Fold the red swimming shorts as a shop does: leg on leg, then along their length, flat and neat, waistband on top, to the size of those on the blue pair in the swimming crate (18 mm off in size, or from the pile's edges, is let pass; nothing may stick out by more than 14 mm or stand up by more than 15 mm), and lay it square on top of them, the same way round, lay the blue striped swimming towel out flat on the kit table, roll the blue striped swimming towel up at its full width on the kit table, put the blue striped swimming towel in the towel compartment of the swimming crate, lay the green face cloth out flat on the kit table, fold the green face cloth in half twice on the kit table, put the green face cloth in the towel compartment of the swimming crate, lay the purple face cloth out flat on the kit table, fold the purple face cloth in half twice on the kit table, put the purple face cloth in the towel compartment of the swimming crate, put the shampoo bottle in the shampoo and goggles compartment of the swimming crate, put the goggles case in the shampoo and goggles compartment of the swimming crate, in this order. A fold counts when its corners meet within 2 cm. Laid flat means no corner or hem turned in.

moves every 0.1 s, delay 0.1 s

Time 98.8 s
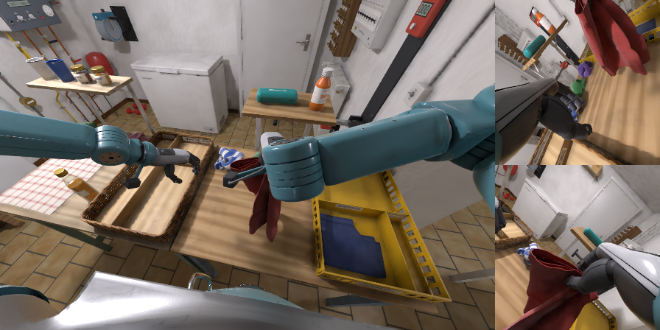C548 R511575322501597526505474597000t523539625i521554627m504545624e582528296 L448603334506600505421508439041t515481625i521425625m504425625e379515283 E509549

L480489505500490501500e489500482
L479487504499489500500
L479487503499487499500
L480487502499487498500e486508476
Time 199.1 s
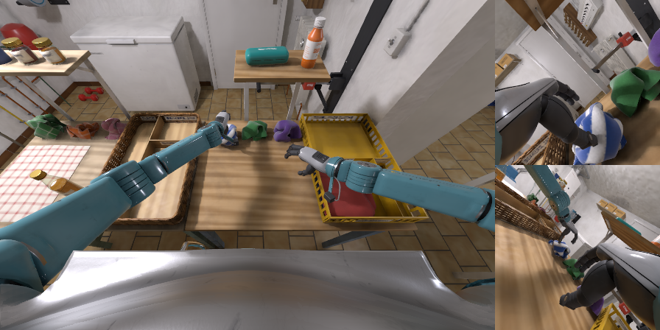C557 R542622334472591532441458569062t515508625i521585626m504585625e623561263 L474633391503591542493542410078t515500624i521407625m504407625e430580291 E500557

R500500500 L500502500
L500508498497500500500
L499514497494500500500
L499515496493500501500
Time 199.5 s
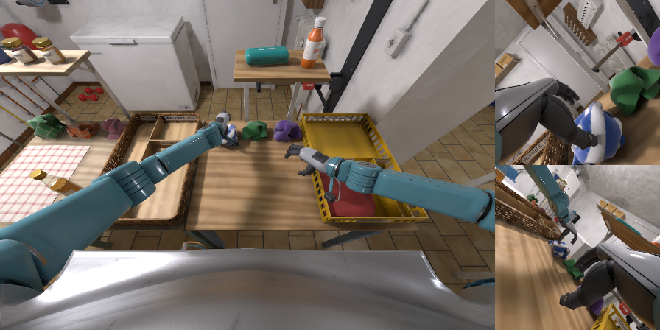C557 R542622334472591532441458569062t515508625i521585626m504585625e623561263 L474635391503591541493541409078t515500624i521407625m504407625e430580291 E500557

L500514497494500501500
L500512497494500501500
L499511497493500500500
L499508499493500500500
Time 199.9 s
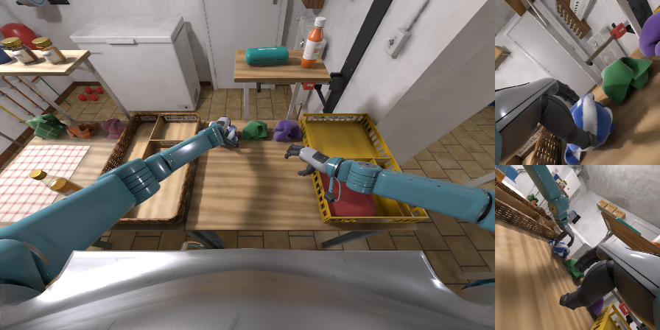C557 R542622334472591532441458569062t515508625i521585626m504585625e623561263 L473641389502595532492532406078t515500624i521407625m504407625e433579293 E500557

L500505500494500500500t500495500i500504500m500504500
L500503500t500494500i500505500m500505500
Lt500491500i500508500m500508500
L500501500t500488500i500512500m500512500
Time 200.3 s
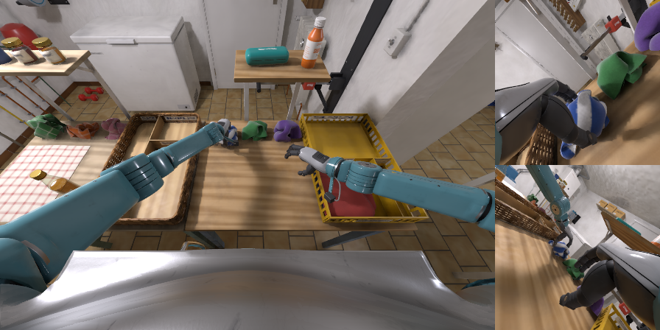C557 R542622334472591532441458569062t515508625i521585626m504585625e623561263 L473644388502597524492524403071t515496624i521410625m504410625e436577294 E500557

Lt500492500i500505500m500503500
L500501500t501479498i500513499m500506499
L500501500t502468493i500520497m500510498
Lt502469492i500521496m500513498
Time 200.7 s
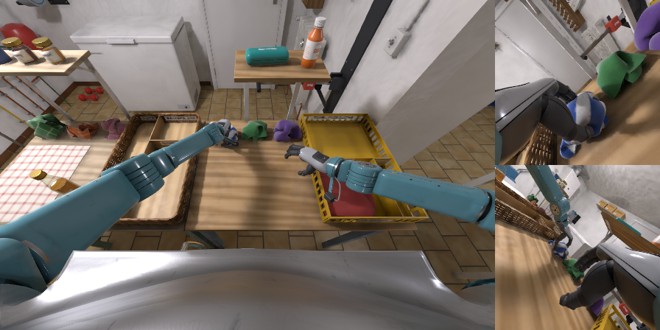C557 R542622334472591532441458569062t515508625i521585626m504585625e623561263 L473644389502597524492524403048t515483624i521420625m504418625e436577294 E500557

L500501500t502477492i500518496m500514498
Lt501486495i500513496m500512498
Lt501487495i499514496m500510498
Lt501486495i499515496m500507499
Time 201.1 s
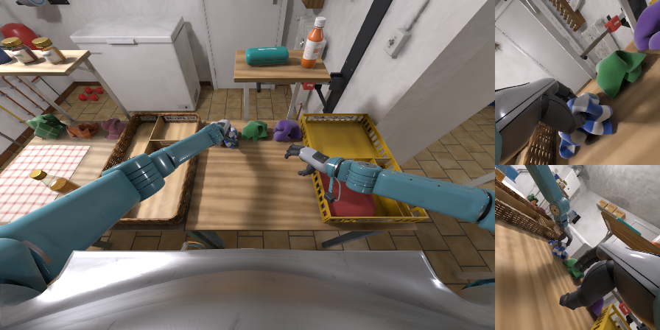C557 R542622334472591532441458569062t515508625i521585626m504585625e623561263 L473645389502597524492524403007t517458619i521437623m504434623e436577294 E500557

Lt501485494i499516495m500507499
Lt501483493i500517495m501507499
Lt502482492i500518494m501508498
Li499519493m501508497
Lt501480491m500509497
Li498519493
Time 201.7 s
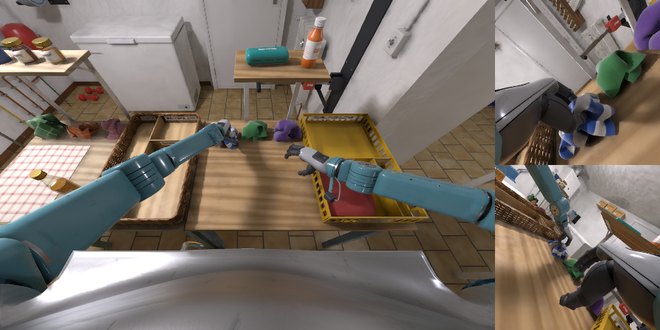C557 R542622334472591532441458569062t515508625i521585626m504586625e623561263 L473645389502597524492524403005t518459621i522439625m505439624e436577294 E500557

Lt501479491
Li500520492
Lt502478490m500509497
L500493499501500500500i500521492
L501482497502500500500e483498499
